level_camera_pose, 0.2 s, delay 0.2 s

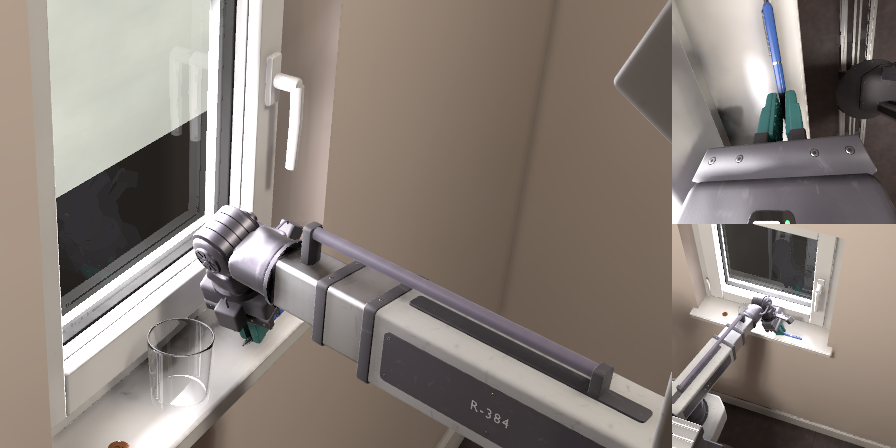R -41 835 1235, 20 90 38, 89 0 -45, 8. Camera 863, 4 48 88, 100 -8 0
R490709559520590538589500455008

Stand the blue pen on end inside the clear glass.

R490698559520590538589500455007
